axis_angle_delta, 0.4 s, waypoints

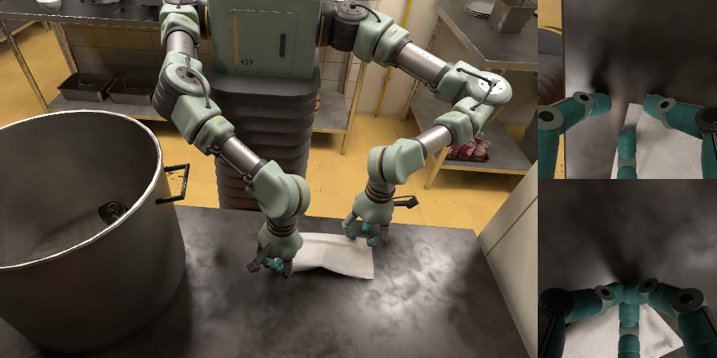R 550 86 19, 0 0 -100, -88 -48 0, 0, tips 0 -10 143, 6 -1 141, -3 4 141. L 437 294 15, 0 0 -100, 77 64 0, 33, tips 0 25 146, 22 -12 147, -21 -13 146. Camera 960 82 693, -72 -4 -70, -9 100 3

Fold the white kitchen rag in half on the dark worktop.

right position: 0.0 0.0 0.0; gripper: 2.2; thumb: 0.0 2.2 -1.5; index: -2.5 -1.0 -2.1; middle: 2.3 -1.5 -2.1
left position: 0.0 0.1 -0.2; rotation: -0.35 0.08 0.93 0.6; gripper: 2.9; thumb: 0.0 -0.3 0.1; index: -0.4 0.2 0.0; middle: 0.2 0.2 0.1
